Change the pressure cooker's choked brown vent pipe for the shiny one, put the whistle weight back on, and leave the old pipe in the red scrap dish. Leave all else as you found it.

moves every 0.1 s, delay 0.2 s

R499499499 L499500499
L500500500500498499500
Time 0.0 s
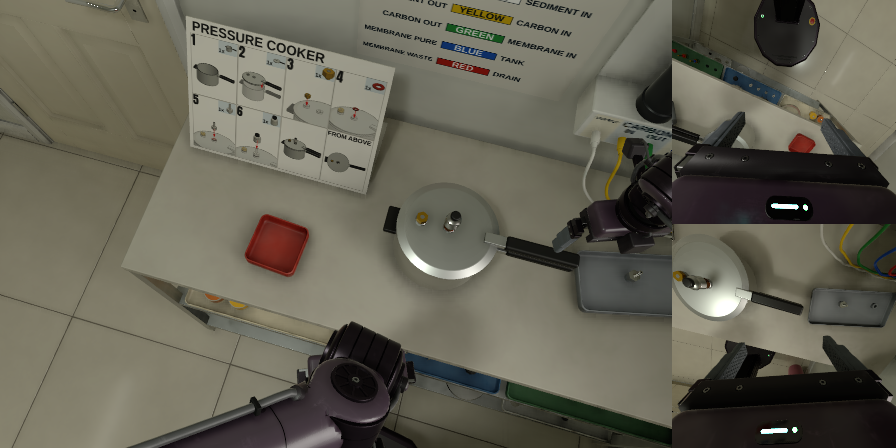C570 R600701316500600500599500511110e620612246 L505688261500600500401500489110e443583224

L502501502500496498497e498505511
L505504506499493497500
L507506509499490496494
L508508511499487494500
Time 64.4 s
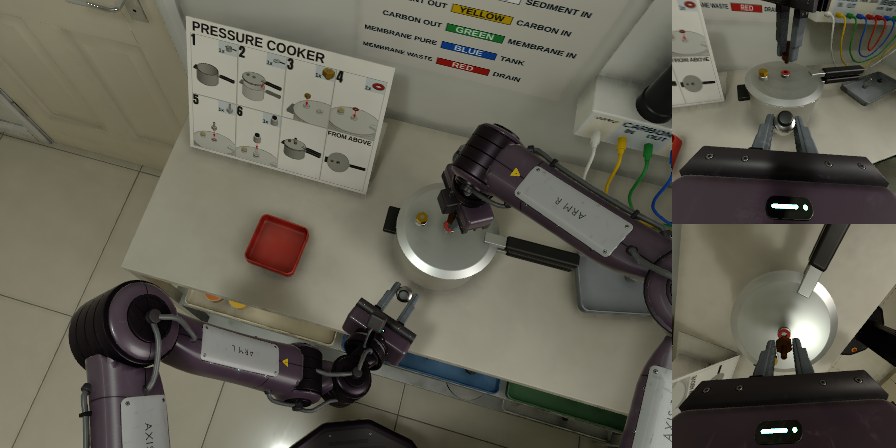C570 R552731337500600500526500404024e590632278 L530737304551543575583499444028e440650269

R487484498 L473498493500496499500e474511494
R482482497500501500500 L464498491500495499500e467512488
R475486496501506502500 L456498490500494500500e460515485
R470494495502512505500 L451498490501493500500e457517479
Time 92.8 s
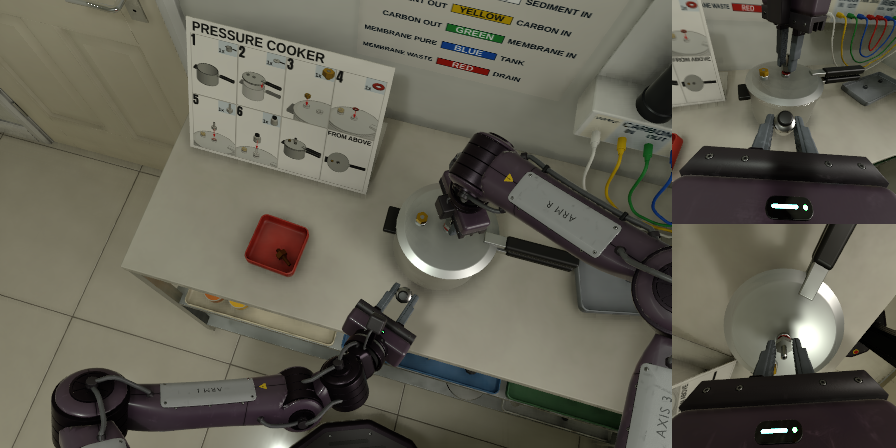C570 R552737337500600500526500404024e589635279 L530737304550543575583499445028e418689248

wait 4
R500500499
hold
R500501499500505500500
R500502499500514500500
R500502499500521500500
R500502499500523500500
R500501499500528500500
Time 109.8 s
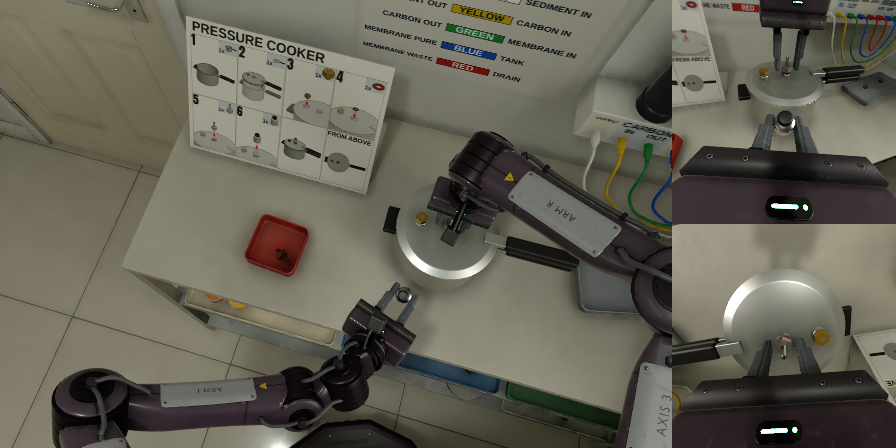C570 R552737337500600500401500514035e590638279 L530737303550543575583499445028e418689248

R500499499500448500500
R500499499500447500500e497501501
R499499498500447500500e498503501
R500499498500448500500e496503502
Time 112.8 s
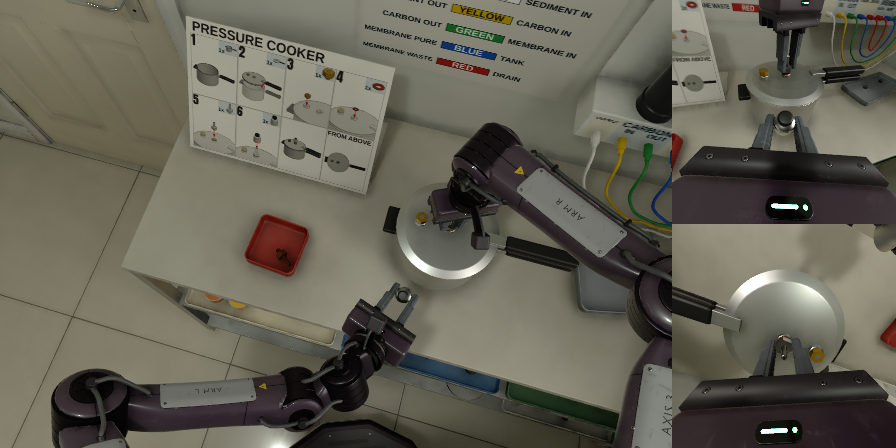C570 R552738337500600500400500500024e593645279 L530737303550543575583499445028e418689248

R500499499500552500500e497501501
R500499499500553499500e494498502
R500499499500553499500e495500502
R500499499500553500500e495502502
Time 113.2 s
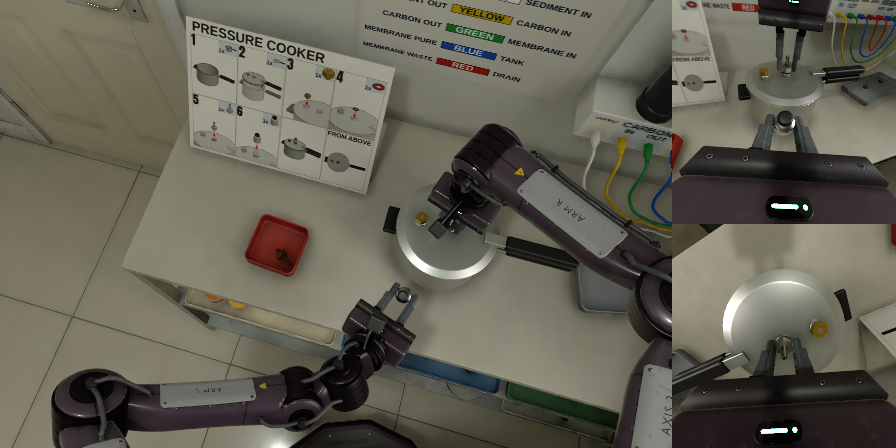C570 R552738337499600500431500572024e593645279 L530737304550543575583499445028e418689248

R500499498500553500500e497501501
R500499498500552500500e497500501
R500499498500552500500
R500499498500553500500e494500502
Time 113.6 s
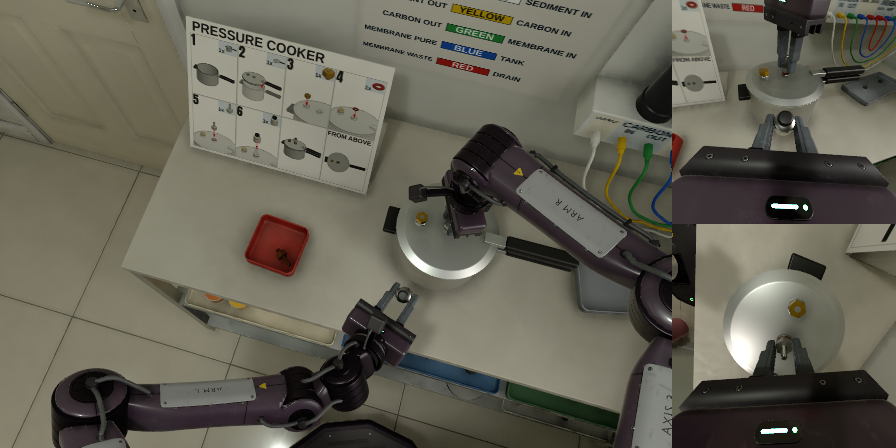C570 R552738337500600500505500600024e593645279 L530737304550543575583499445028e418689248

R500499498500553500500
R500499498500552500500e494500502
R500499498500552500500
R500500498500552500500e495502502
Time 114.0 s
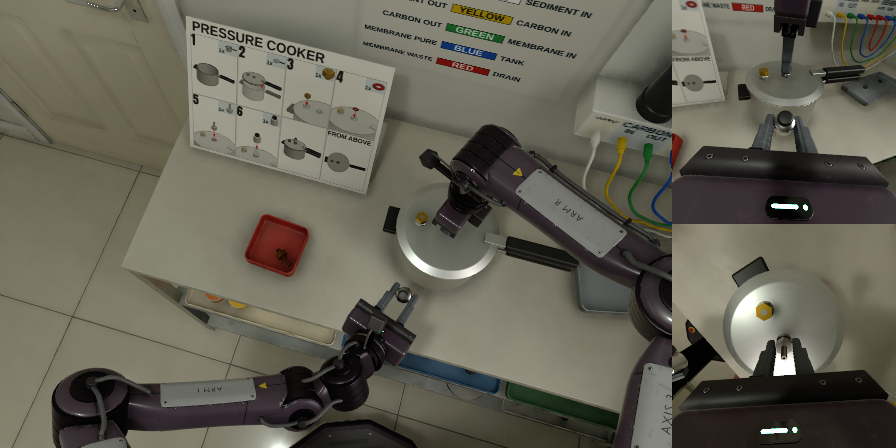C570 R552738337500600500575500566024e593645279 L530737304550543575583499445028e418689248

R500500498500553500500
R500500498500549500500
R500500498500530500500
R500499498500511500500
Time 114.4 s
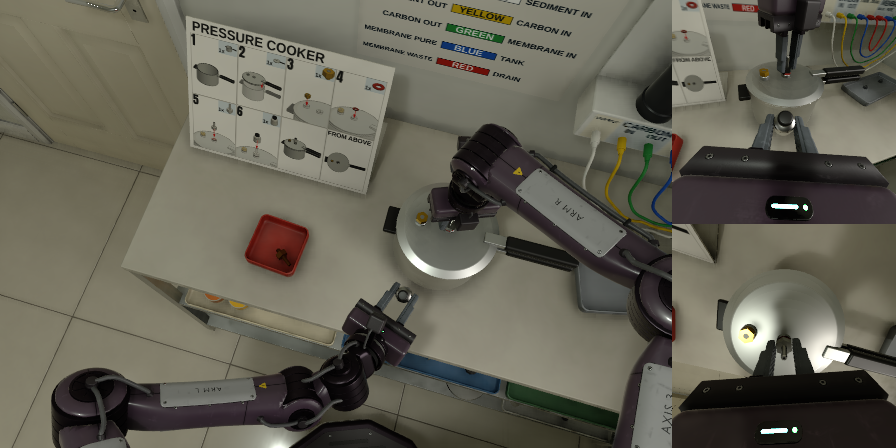C570 R552738337500600500600500492024e593647279 L530737304550543575583499445028e418689248

hold
hold
R500499498500499500515
R500499498500499500511
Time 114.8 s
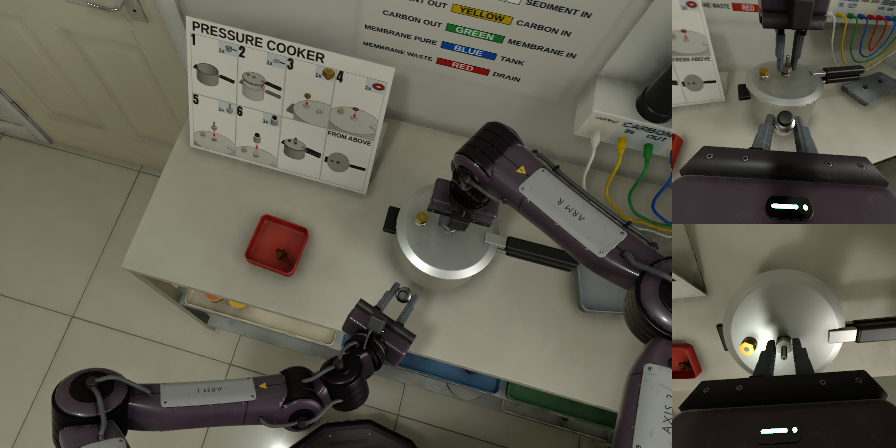C570 R552738337500600500597500474024e593648279 L530737304550543575583499445028e418689248

hold
hold
hold
hold
hold
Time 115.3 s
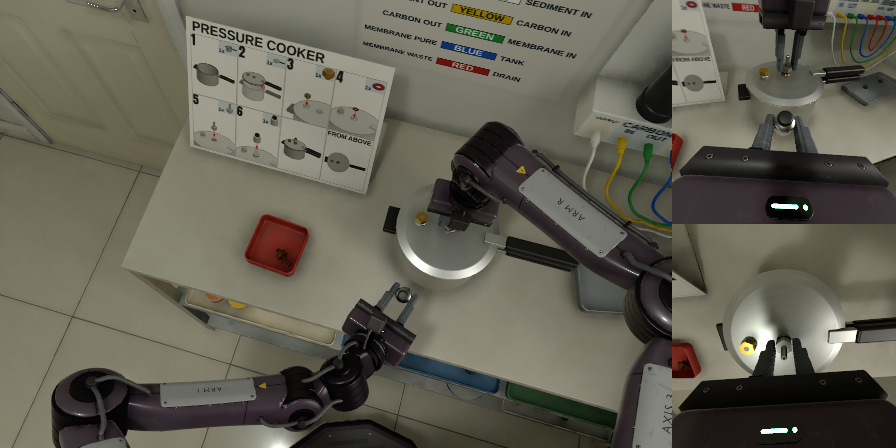C570 R552738337500600500597500475035e593648279 L530737304550543575583499445028e418689248

hold
R499500498500478500500e493494502
R499500498500456500500
R499498499500448500500
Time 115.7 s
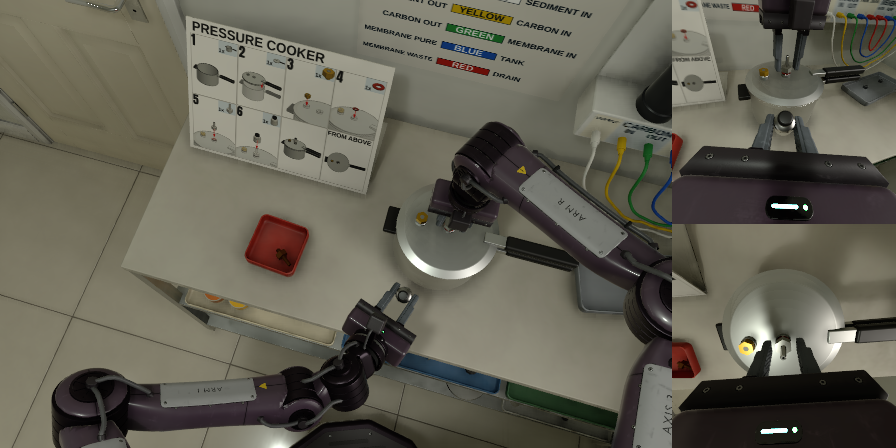C570 R552738337500600500599500488035e593646279 L530737304550543575583499445028e418689248

R500499498500447500500
R500499498500448500500e493488501
R500499499500448500500
R499498499500448500500
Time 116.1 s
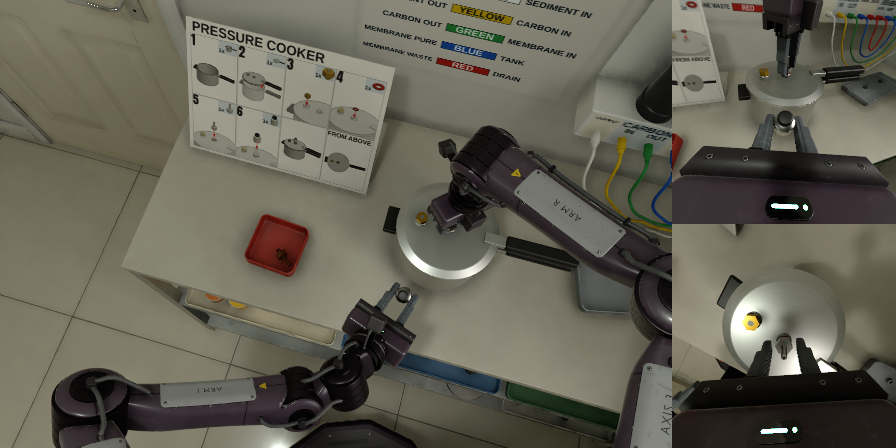C570 R552738337500600500578500563035e592642279 L530737304550543575583499445028e418689248

R499499498500447500500
R500499499500447500500
R500499499500448500500e497502501
R500499499501448500500
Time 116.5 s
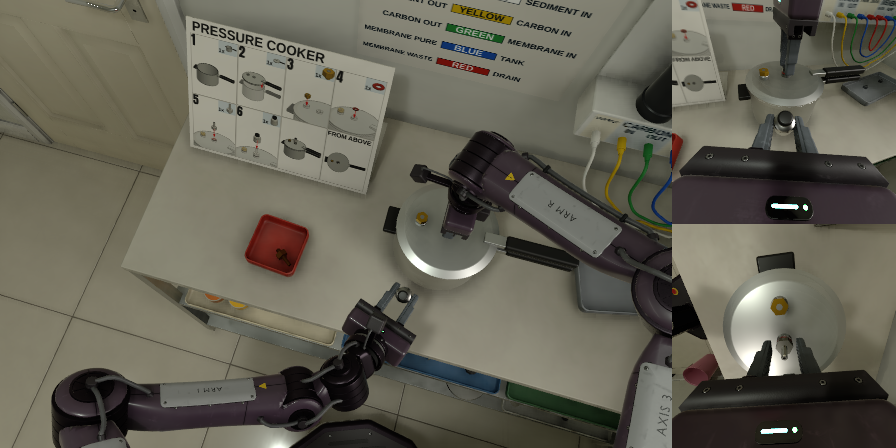C570 R552738337500600500508500600035e589637279 L530737304550543575583499445028e418689248

R500499499500448500500e498502501
R499498499500447500500e496503502
R500500498500448500500e497501501
R499500498500447500500e497502501
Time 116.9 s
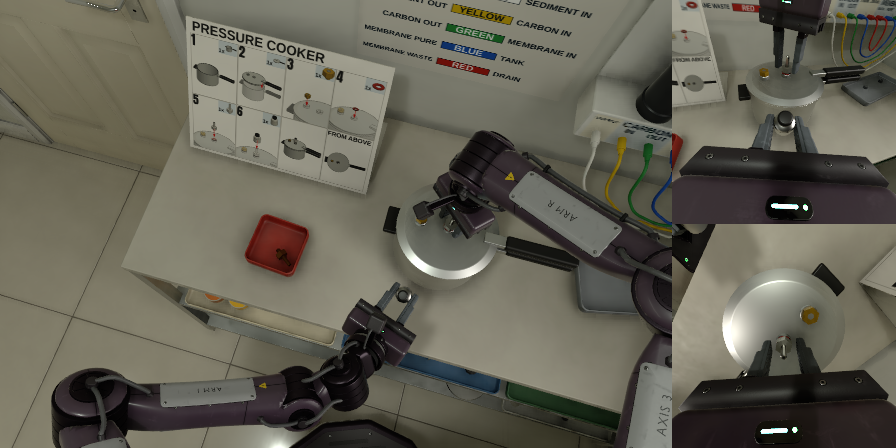C570 R552738337500600500434500575035e590638279 L530737304550543575583499445028e418689248

R499499499500447500500e498503501
R500499499500448500500e497501501
R500499499500448500500e497501501
R500499498500447500500e498503501
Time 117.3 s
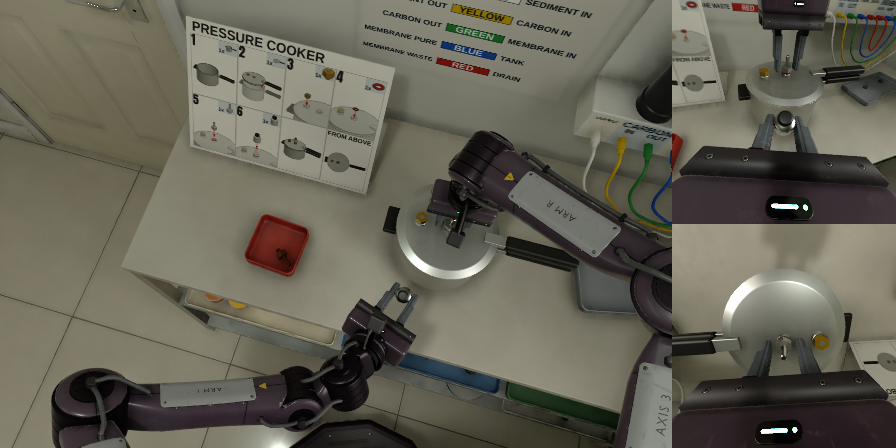C570 R552738337500600500400500504035e590638279 L530737304550543575583499445028e418689248

R500499498500448500500
R500499498500448500500e497501501
R500498499500447500500e499505501
R500499499500447500500
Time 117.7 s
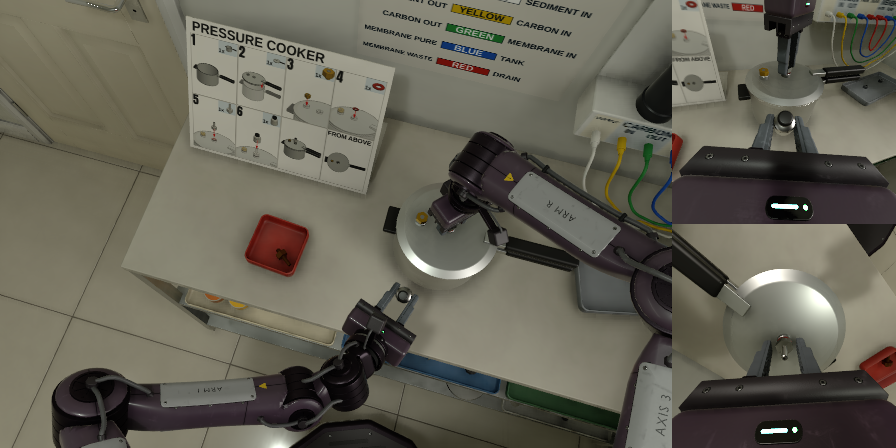C570 R552738337500600500428500431035e590638279 L530737304550543575583499445028e418689248

R499499499500448500500e497501501
R499499498500448500500
R500500498500451500500
R500499499500469500500
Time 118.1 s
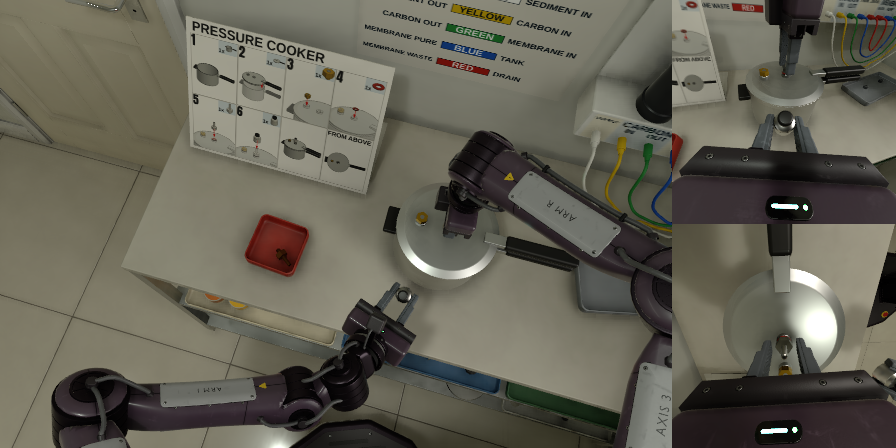C570 R552738337500600500500500400035e589637279 L530737304550543575583499445028e418689248

hold
hold
R500499498500500500466
hold
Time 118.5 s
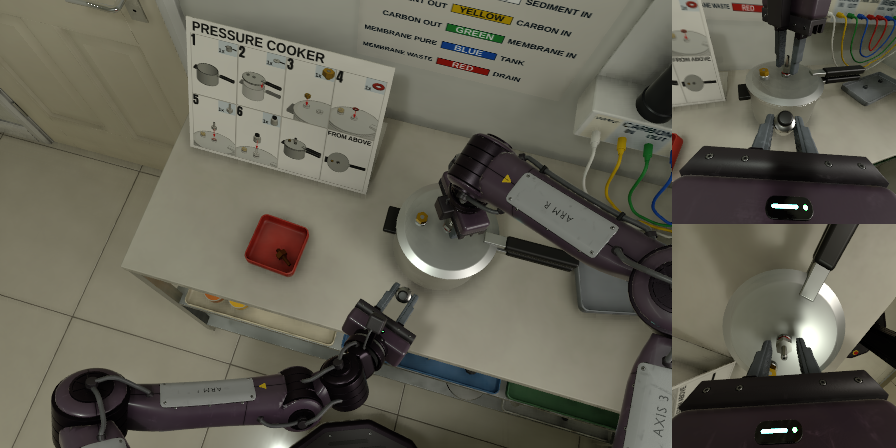C570 R552738337500600500527500404035e588636279 L530737304550543575583499445028e418689248

hold
hold
hold
hold
hold
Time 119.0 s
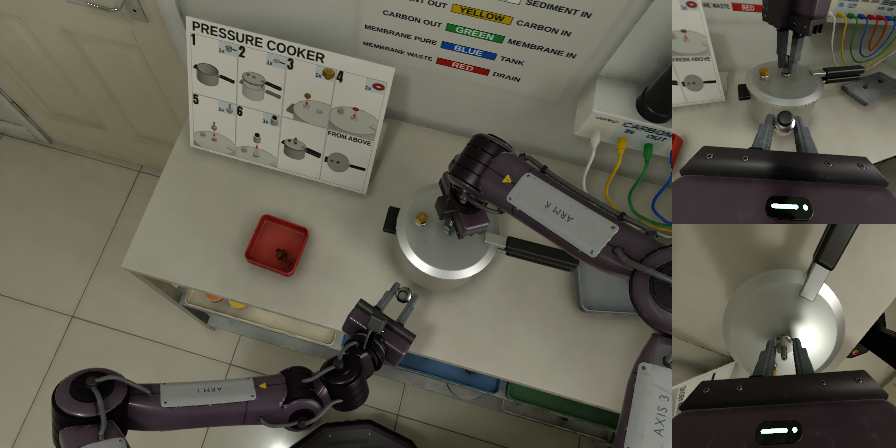C570 R552738337500600500527500404024e588635279 L530737304550543575583499445028e418689248

hold
R499499499500523500500
R499499499500545500500
R499499499500552500500
R499499499500553500500
R499499499501553500500
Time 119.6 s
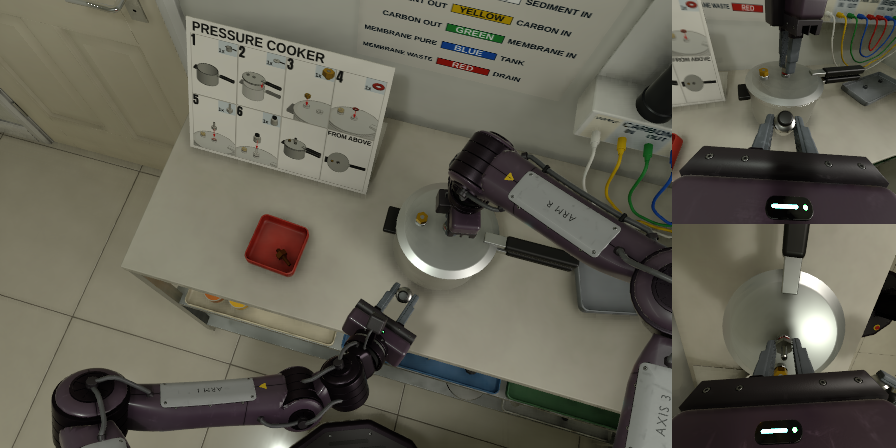C570 R552738337500600499474500404024e590639279 L530737303550543575583499445028e418689248

R499499499501552500500
R499499499500552500500
R499499499500553500500e499505501
R499499500501553500500
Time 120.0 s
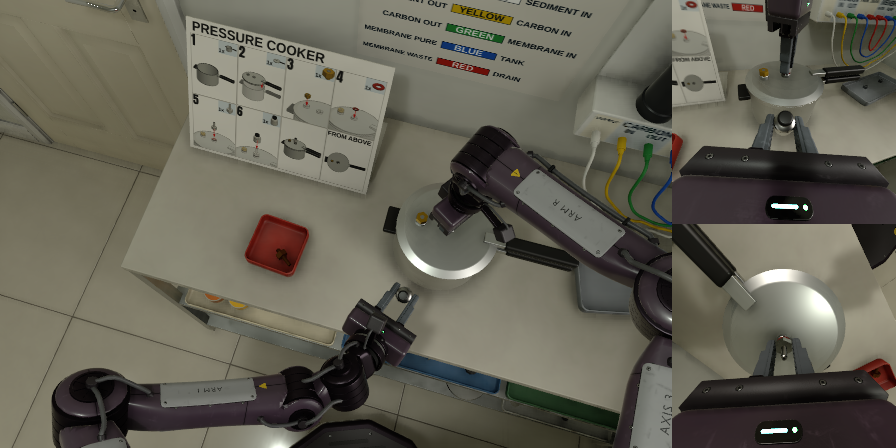C570 R552738337500600499412500452024e592645279 L530737304550543575583499445028e418689248

R499499500500552500500e498501501
R500499500500552500500
R500499499500552499500e497499501
R500499499501553500500
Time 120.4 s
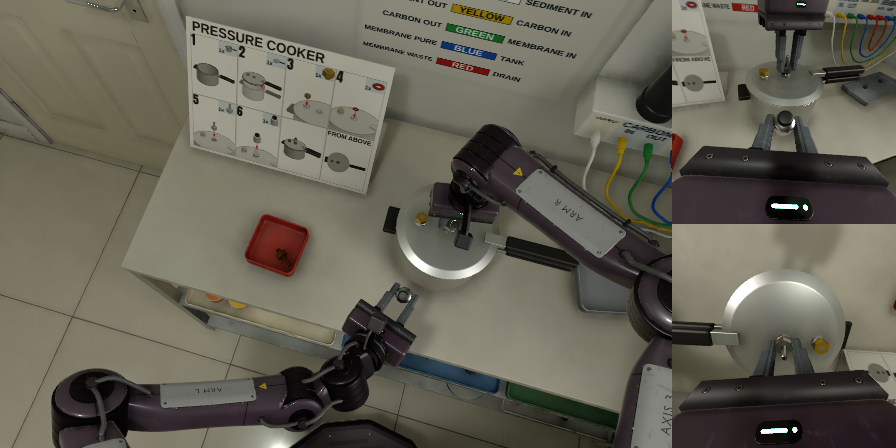C570 R552738337500600499405500530024e592646279 L530737303550543575583499445028e418689248

R500499499500553499500e497499501
R500499499500553500500
R500499499500552500500e497499501
R500499499500552500500
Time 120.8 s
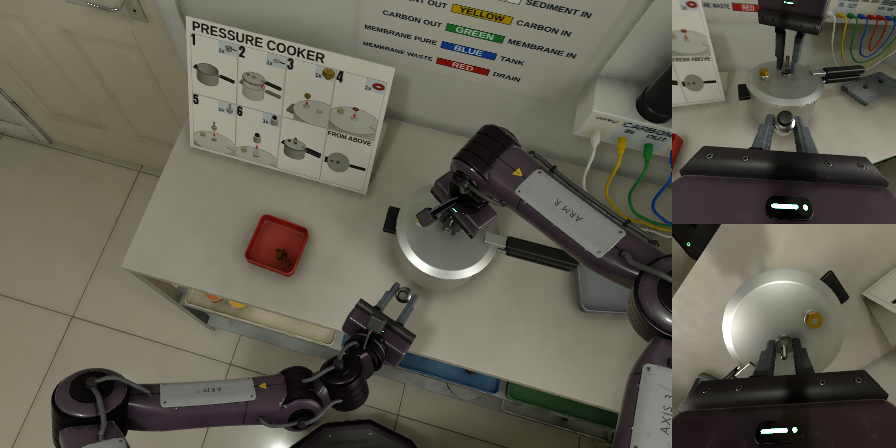C570 R552738337500600500456500590024e593646279 L530737304550543575583499445028e418689248

R500499498500553499500e495501502
R500499498500553500500e494499502
R500499498500552500500e494500502
R500499498500553500500e494500502
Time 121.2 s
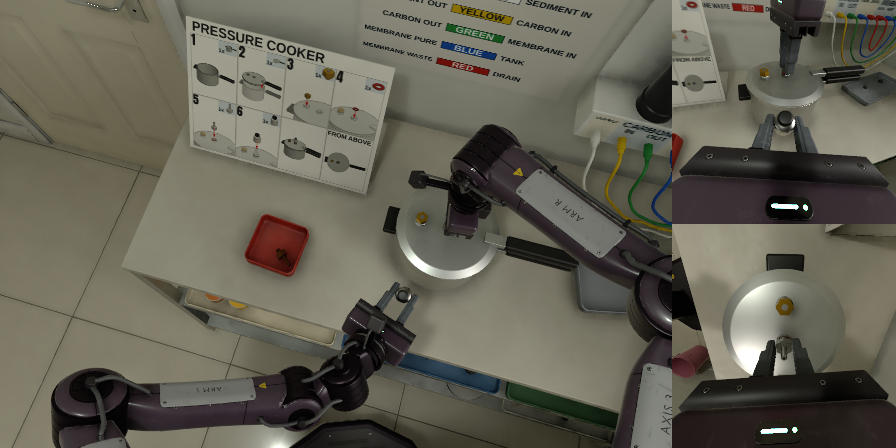C570 R552738337500600500534500594024e593645279 L530737304550543575583499445028e418689248

R500499498500553500500
R500499498500552500500e497501501
R500499498500552500500
R500499498500553500500e497502501
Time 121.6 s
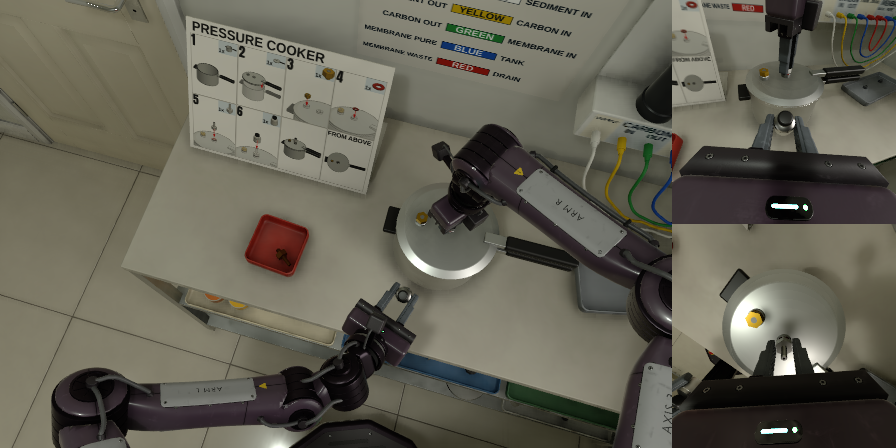C570 R552738337500600500591500541024e593645279 L530737304550543575583499445028e418689248

R500499498500549500500
R500499498500530500500e495502502
R500499498500511500500
hold
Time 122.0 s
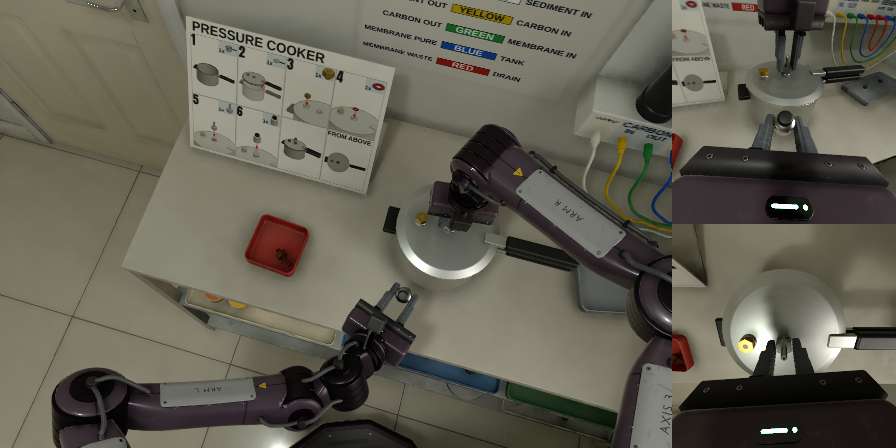C570 R552738337500600500597500476024e593646279 L530737304550543575583499445028e418689248

hold
R500499498500499500514
R500499498500499500511
hold
hold
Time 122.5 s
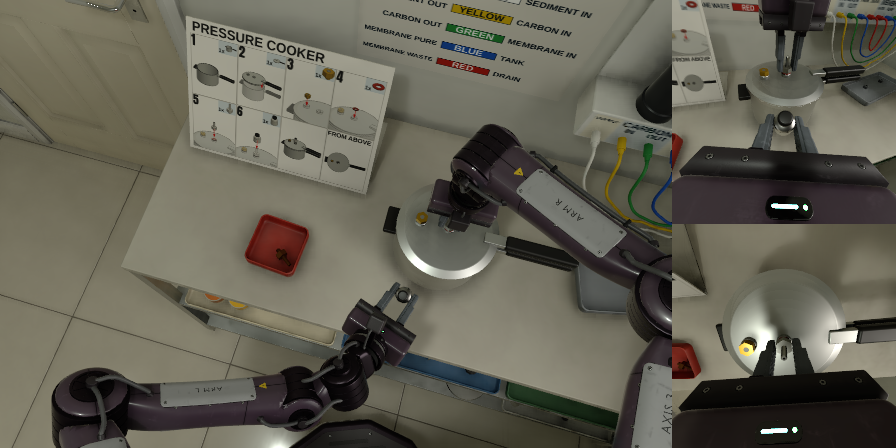C570 R552738337500600500597500475028e593646279 L530737304550543575583499445028e418689248

hold
hold
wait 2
R499499498500478500500
R499499498500456500500
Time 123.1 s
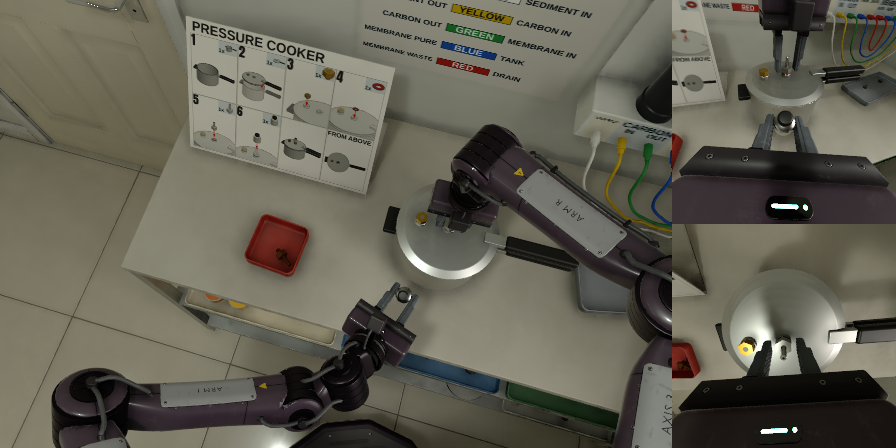C570 R552738337500600500597500475035e593646279 L530737304550543575583499445028e418689248

R499498498500448500500e491488502
R499498498500447500500
R500498499500448500500
R500499499500448500500
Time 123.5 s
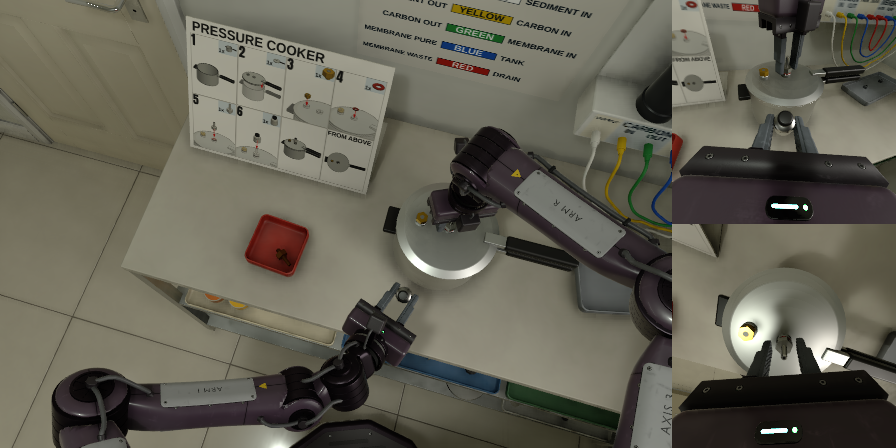C570 R552738337500600500593500537035e591641279 L530737304550543575583499445028e418689248

R500499498500448500500
R500499498500447500500e495497501
R500499499501447500500e496503502
R500500499501448500500e496503502
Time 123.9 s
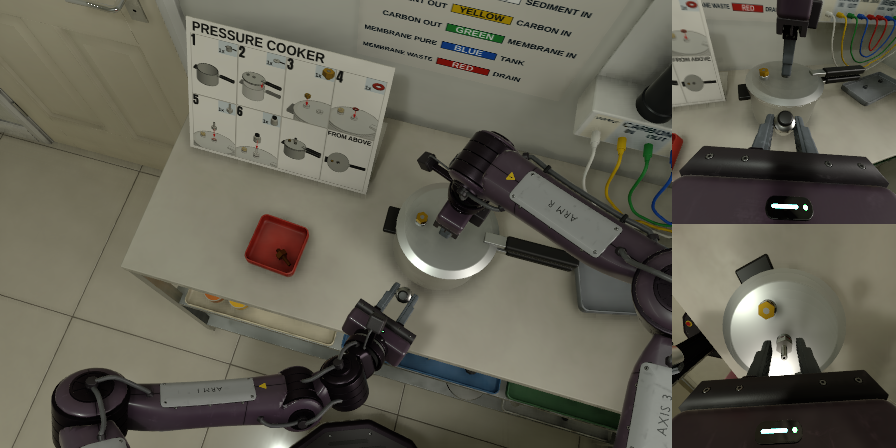C570 R552738337500600500538500593035e590638279 L530737304550543575583499445028e418689248

R500499499500448500500
R499499499500448500500e495502502
R499499498500448500500e498507502
R500500498500447500500
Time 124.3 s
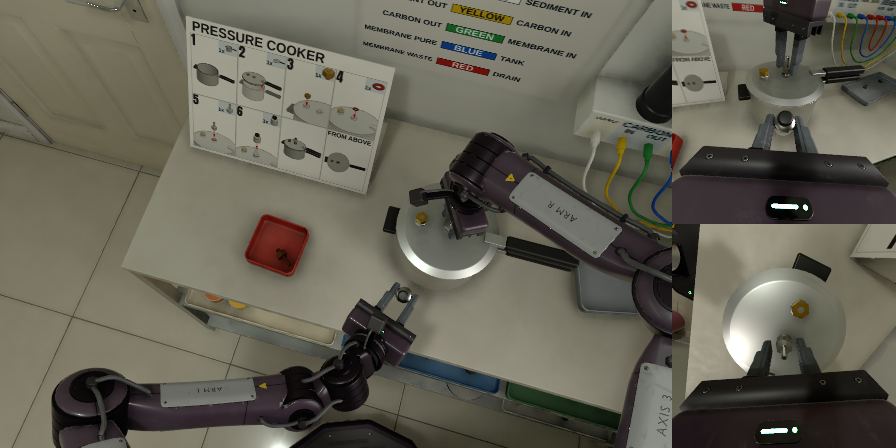C570 R552738337500600500459500591035e590638279 L530737304550543575583499445028e418689248

R500499499501447500500e497501501
R499499499501448500500
R500499498500448500500e496503502
R500498499500448500500e498506502
